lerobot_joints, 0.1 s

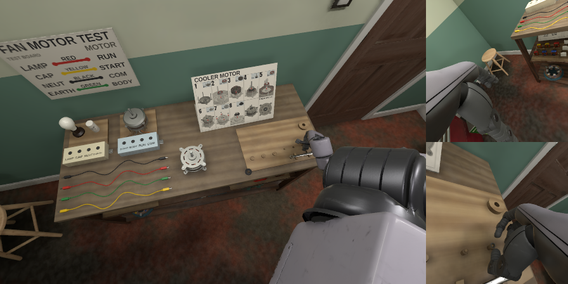R joints -47 37 67 -21 -29 130, 23 -660 30, -1 0 -100, 10 -100 0, 10, tips 15 28 108, 22 64 110, 5 44 74, -11 40 66, -27 38 59. L joints -52 49 123 -4 -37 58, 266 415 198, 0 0 -100, -99 -14 0, 96, tips 15 12 123, 26 -105 124, 5 -106 125, -16 -106 122, -40 -102 103. Torso joints 662. Base. Head -57 65. Camera 193 -51 953, 23 -35 -91, -84 -54 0
{"right_j1.pos": -47.5, "right_j2.pos": 37.5, "right_j3.pos": 66.6, "right_j4.pos": -20.9, "right_j5.pos": -28.8, "right_j6.pos": 130.3, "right_grip.pos": 11, "right_thumb_x.pos": 15.0, "right_thumb_y.pos": 28.4, "right_thumb_z.pos": 108.3, "right_index_x.pos": 22.4, "right_index_y.pos": 64.1, "right_index_z.pos": 109.6, "right_middle_x.pos": 5.0, "right_middle_y.pos": 43.7, "right_middle_z.pos": 74.3, "right_ring_x.pos": -11.3, "right_ring_y.pos": 40.2, "right_ring_z.pos": 66.0, "right_little_x.pos": -27.0, "right_little_y.pos": 37.6, "right_little_z.pos": 59.5, "left_j1.pos": -52.2, "left_j2.pos": 49.1, "left_j3.pos": 122.7, "left_j4.pos": -3.8, "left_j5.pos": -37.3, "left_j6.pos": 58.5, "left_grip.pos": 100, "left_thumb_x.pos": 15.0, "left_thumb_y.pos": 12.0, "left_thumb_z.pos": 123.1, "left_index_x.pos": 25.9, "left_index_y.pos": -105.5, "left_index_z.pos": 124.4, "left_middle_x.pos": 5.0, "left_middle_y.pos": -106.2, "left_middle_z.pos": 125.3, "left_ring_x.pos": -16.1, "left_ring_y.pos": -106.3, "left_ring_z.pos": 121.7, "left_little_x.pos": -39.7, "left_little_y.pos": -102.0, "left_little_z.pos": 103.2, "t1.pos": 662.0, "forward.pos": 0.0, "left.pos": 0.0, "turn_left.pos": 0.0, "pan.pos": -57.0, "tilt.pos": 65.0}

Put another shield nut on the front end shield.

{"right_j1.pos": -45.7, "right_j2.pos": 36.5, "right_j3.pos": 64.2, "right_j4.pos": -22.1, "right_j5.pos": -27.8, "right_j6.pos": 130.0, "right_grip.pos": 11, "right_thumb_x.pos": 14.9, "right_thumb_y.pos": 28.4, "right_thumb_z.pos": 108.3, "right_index_x.pos": 22.3, "right_index_y.pos": 63.8, "right_index_z.pos": 109.6, "right_middle_x.pos": 5.0, "right_middle_y.pos": 43.7, "right_middle_z.pos": 73.7, "right_ring_x.pos": -11.4, "right_ring_y.pos": 40.2, "right_ring_z.pos": 66.1, "right_little_x.pos": -27.2, "right_little_y.pos": 37.6, "right_little_z.pos": 59.0, "left_j1.pos": -52.3, "left_j2.pos": 49.2, "left_j3.pos": 122.7, "left_j4.pos": -3.8, "left_j5.pos": -37.2, "left_j6.pos": 58.6, "left_grip.pos": 100, "left_thumb_x.pos": 15.0, "left_thumb_y.pos": 11.9, "left_thumb_z.pos": 123.1, "left_index_x.pos": 25.9, "left_index_y.pos": -105.4, "left_index_z.pos": 124.4, "left_middle_x.pos": 5.0, "left_middle_y.pos": -106.2, "left_middle_z.pos": 125.3, "left_ring_x.pos": -16.1, "left_ring_y.pos": -106.3, "left_ring_z.pos": 121.7, "left_little_x.pos": -39.7, "left_little_y.pos": -102.0, "left_little_z.pos": 103.2, "t1.pos": 662.0, "forward.pos": 0.1, "left.pos": 0.2, "turn_left.pos": 0.0, "pan.pos": -57.0, "tilt.pos": 65.0}
